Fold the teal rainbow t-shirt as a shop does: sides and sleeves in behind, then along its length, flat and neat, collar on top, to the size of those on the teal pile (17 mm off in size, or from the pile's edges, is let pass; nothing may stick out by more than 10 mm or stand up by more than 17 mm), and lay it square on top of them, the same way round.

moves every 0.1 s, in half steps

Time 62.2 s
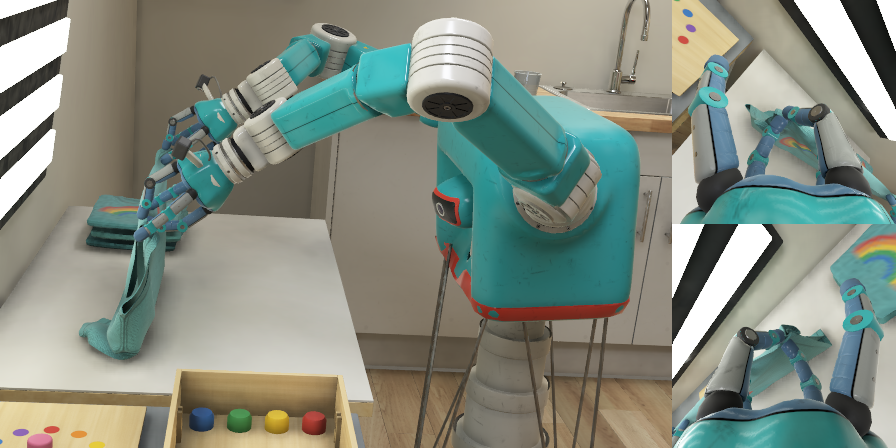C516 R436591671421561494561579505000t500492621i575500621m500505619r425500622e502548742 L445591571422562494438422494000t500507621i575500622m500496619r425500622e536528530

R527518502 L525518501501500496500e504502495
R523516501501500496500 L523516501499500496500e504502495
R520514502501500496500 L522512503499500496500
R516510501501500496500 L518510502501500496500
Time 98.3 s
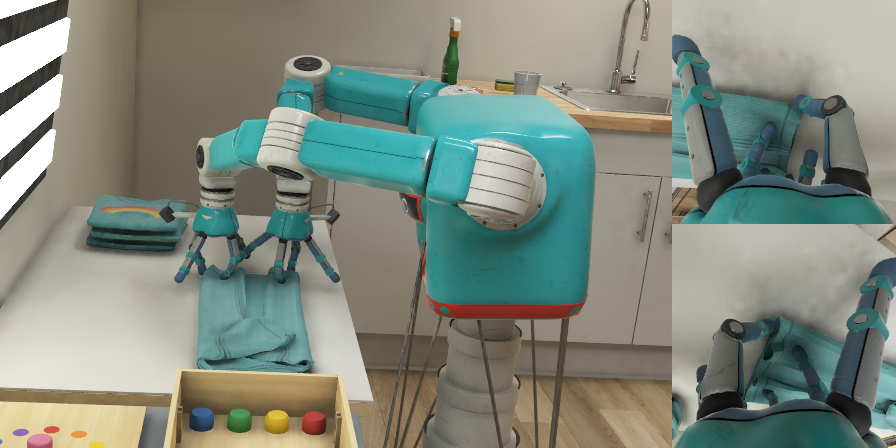C516 R491644674499600499473499404032t500476623i594500610m500522622r404500608e492565742 L457643671500600499416500554032t500524623i594500611m500478622r404500609e491570611

Rt500505498i501500499m500495499r501500501 Lt500492497i502500498m500506498r501500501
Rt500502500i502500498m500499501r499500500 L502506501t500485493i499500501m500516493r504500503
Rt500505498i501500499m500493498r502500502 Lt500482491i495500504m500523488r505500504
Rt500509496i499500501m500489495r505500504 L500502500t500488494m500517492r505500504
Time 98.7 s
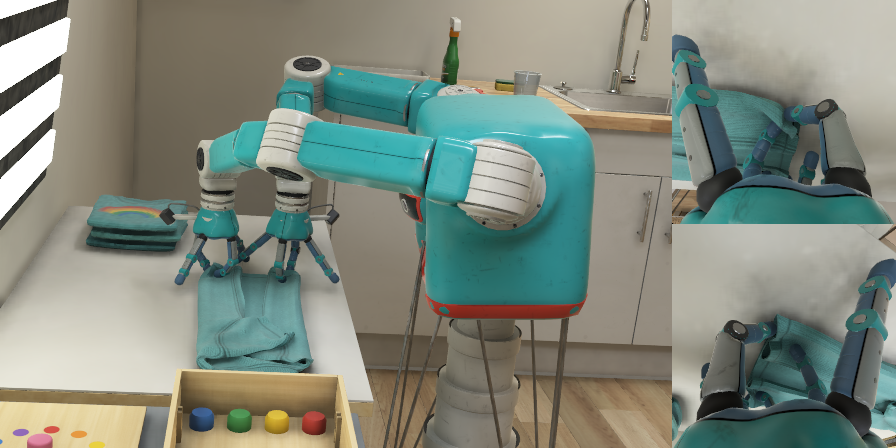C516 R491645674499600500473499404021t500481622i593500611m500516620r405500609e492565742 L458644672500600500416500554001t500508616i592500612m500493615r408500612e491570611

Rt500510496i496500503m500487495r507500506 Lt500497500i495500504m500506499r505500504
Rt500505498i494500504m500493497r507500505 Lt500501502i495500504m500499502r505500504
R502500501t500500501i494500504m500500501r505500503 Lt500501502i494500504m500497503r506500504
Rt500502500i494500504m500498500r503500502 Lt500501502i497500502m500497503r503500502
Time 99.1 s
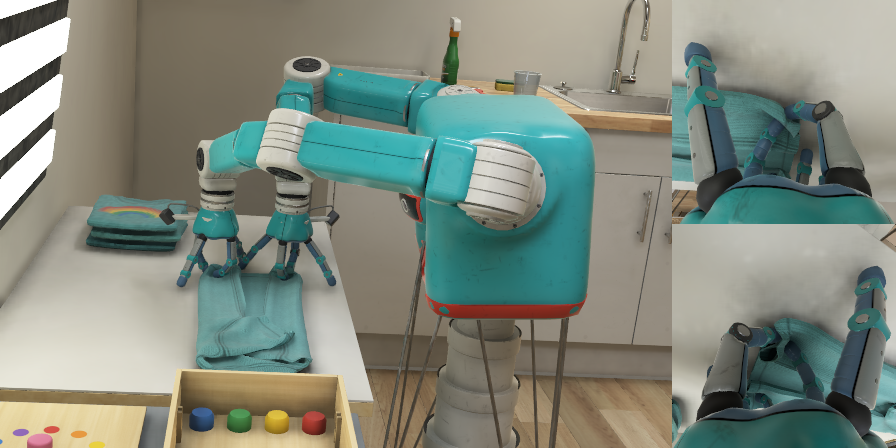C516 R491645674500600500473500404007t500488619i587500616m500508617r414500616e492566742 L457644672500600500416500554004t500510620i586500617m500493617r414500616e491570611

Rt500502500i494500504r506500504 Lt500503502i503500498m500494504r497500498
Rt500501500i494500503m500500501 Lt500506502i508500494m500490505r491500494
Rt500499501i495500503m500502502r504500502 Lt500507502i507500494m500489505r491500493
Rt500498502m500504503r500500499 Lt500507502m500489505r493500495
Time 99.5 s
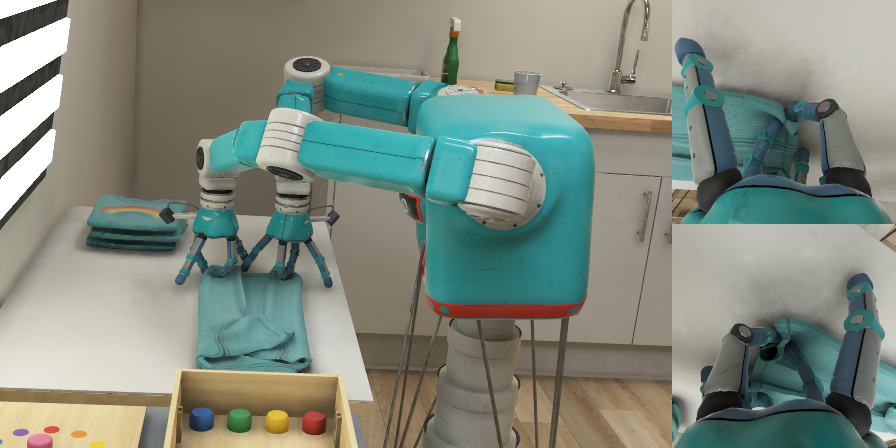C516 R491645674500600500473500404007t500488620i580500620m500508618r419500620e492566742 L457644672500600500416500554013t500515622i591500613m500488619r406500611e491570611

Rt500498502i501500499m500505503r498500498 Lt500506502i503500497m500489505
Rt500501500i503500498m500500501 Lt500499500i505500495m500496502
Rt500504499i501500499m500496500r501500501 Lt500490496i504500497m500507497r502500502
Rt500503499i498500501m500497500r504500502 Lt500483491i501500499m500517490r504500503
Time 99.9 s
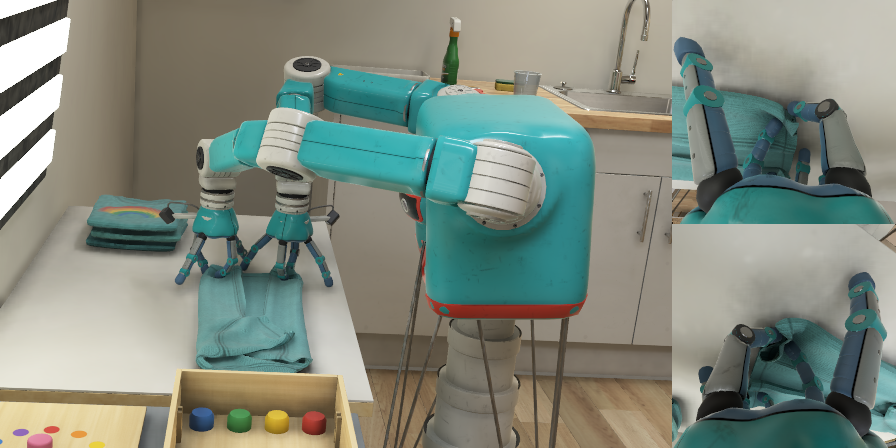C516 R491645674499600500473500404005t500489620i581500619m500508619r418500618e492566742 L457644672500600500416500554008t500512620i592500612m500490618r406500610e491570611

Ri496500502r505500503 Lt500482489i498500502m500521486r506500505
Rt500506497i498500501m500492496r503500502 Lt500482487i495500504m500524481r506500504
Rt500510495i498500501m500488493r502500501 Lt500483488i495500504m500523482r505500504
Rt500516490m500480485r501500500 Lt500482486i495500503m500525480r506500504
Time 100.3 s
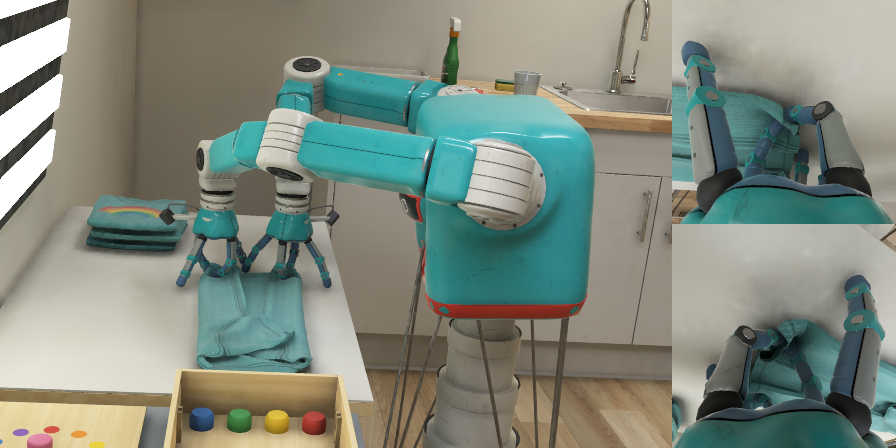C516 R491645674499600500473500404000t500492620i579500620m500506618r422500621e492566742 L457644672500600500416500554001t500508619i588500616m500494617r412500615e491570611

Rt500521484m500473476r501500500 Lt500480485m500525479r506500504
Ri498500501m500472475r501500501 Li498500502m500526479r504500503
Ri498500501r502500501 Lt500479485i495500503r504500502
Ri498500501 Li494500503m500526478r502500501
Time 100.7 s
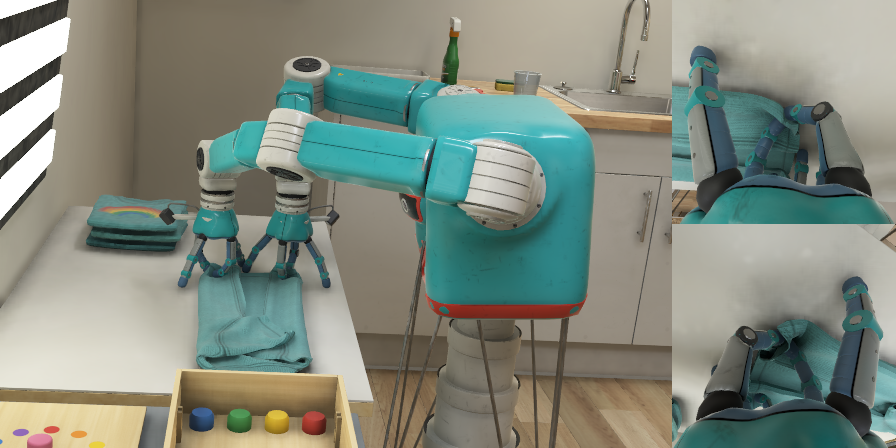C516 R491645674499600500473500404000t500492620i577500621m500505618r423500621e492566742 L457644672500600500416500554000t500508620i583500619m500494617r418500619e491570611

Lt500478484i496500502m500527477
Li497500502r502500501
R501496503 L501494503502500501500t500478483i496500502
R502488507502500501500 L500488506504500501500i497500501m500528476
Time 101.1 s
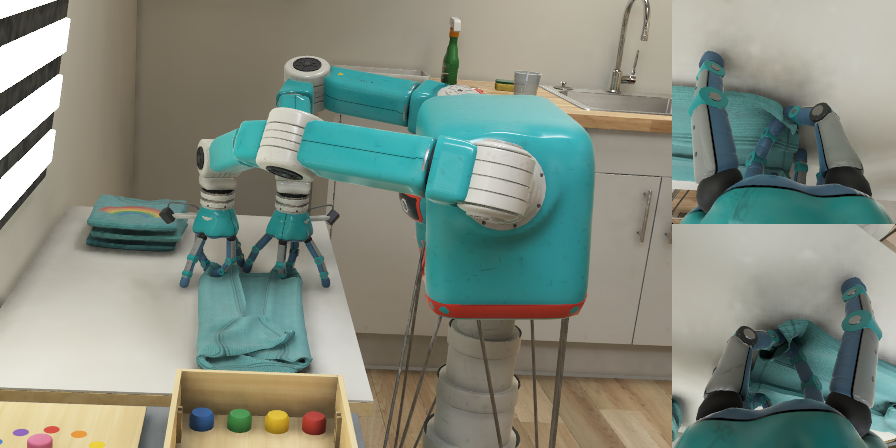C516 R491645675500600500473500404000t500492620i576500621m500505618r424500622e492565742 L457644672500600501416499554000t500508620i578500621m500494618r420500620e491570610

R503482509504500501500 L499482510506500502500t500478482i499500500m500528475r502500501
R503478511503500503500i499500500 L500476513508500502500i499500500
R502474513505500504500 L500474515507500504500
R502470515505500504500t500521483 L500472515507500504500i498500501r502500501
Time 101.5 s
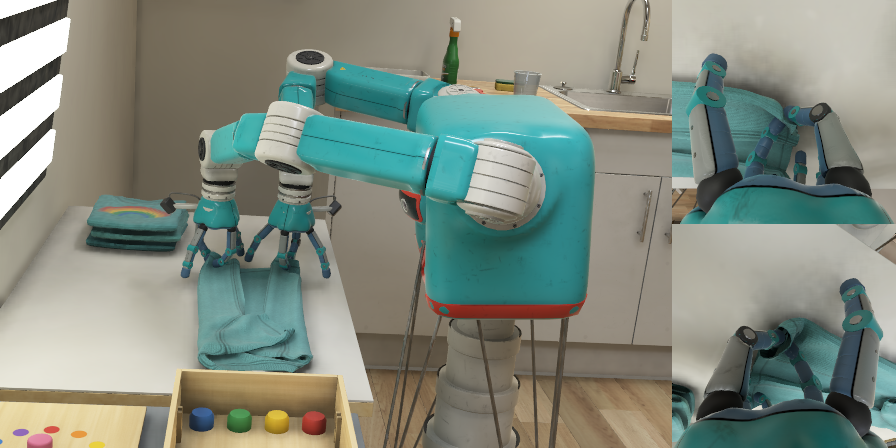C516 R491640678497600504473503404000t500492620i575500622m500505618r424500622e493562744 L457639675497600506416495554000t500508620i576500622m500494618r421500621e490567610

R502468515505500504500e505472506 L500470515509500505500
R501468517505500504500e507470504 L499468516510500503500e497488495
R501468517507500504500 L498466518511500504500e498484493
R502466520507500504500 L498466518513500506500
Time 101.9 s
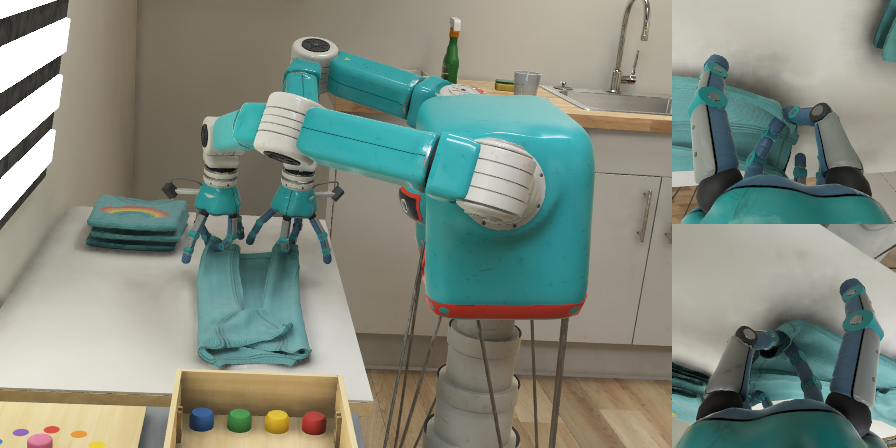C516 R491634682494599508473506404000t500492620i575500622m500505618r424500622e495556745 L456632679494599514416488553000t500508620i575500622m500494618r423500621e490564608

R502464520507500504500 L498466518512500508500
R502464521507500504500 L500466521512500508500m500528475
R502466521509500505500 L500466521513500506500
R500464521508500507500 L500466519513500506500
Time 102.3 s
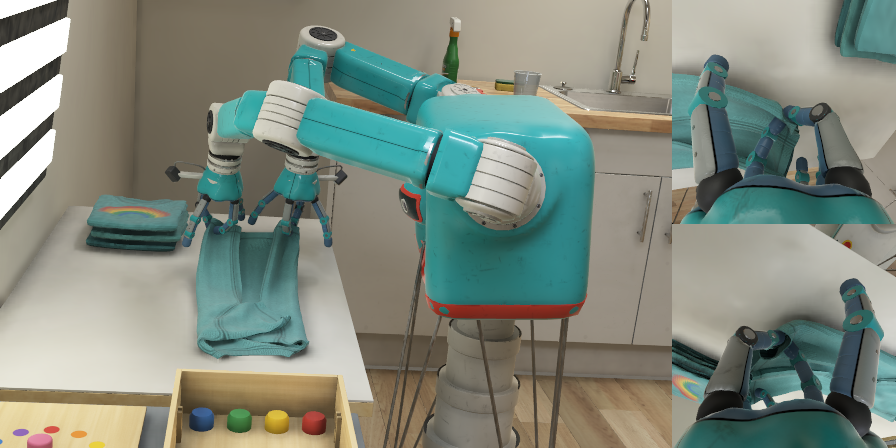C516 R491626686491599514473511404000t500492620i575500622m500505618r424500622e497550747 L456626683489597523417479551000t500508620i575500622m500494618r423500621e490559606

R501464517508500507500 L501466517513500506500
R501464517507500504500 L502466515513500506500
R502464513507500504500 L500466513513500506500
R501464511506500506500 L501466511511502505500
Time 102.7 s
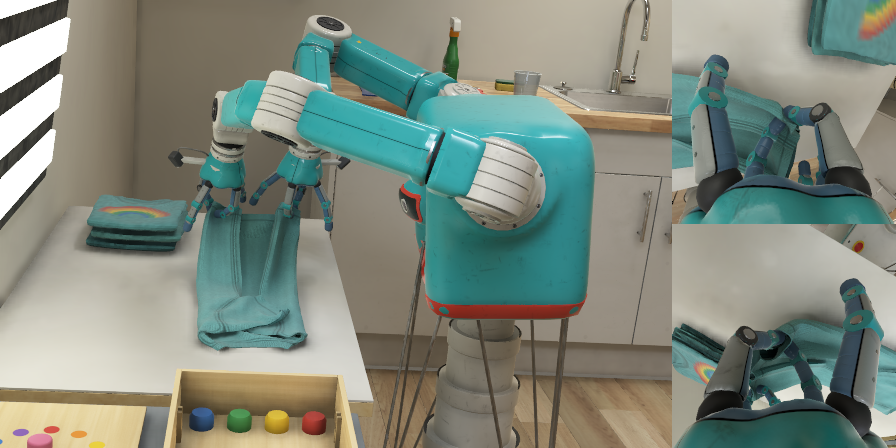C516 R490619690487597519472515405000t500492620i575500622m500505618r424500622e499545749 L456619687485594532418470549000t500508620i575500622m500494618r423500621e489555604

R502466507506500506500 L501464509509500505500
R502468507505500504500 L500464506509500505500
R503470505503500503500 L503468505509500505500
R503470505505500506500 L501470504507500504500
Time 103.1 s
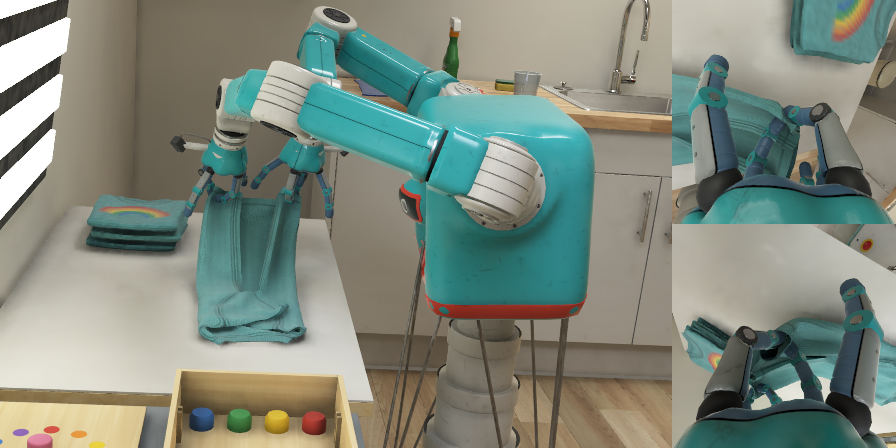C516 R490612692483596523472517406000t500492620i575500622m500505618r424500622e501541749 L455612688482591538419464547000t500508620i575500622m500495618r423500621e489552601

R503472503 L503472505505500504500
R501476503503500503500 L501474503505500504500
R501482503 L502480501
L502490501502500501500
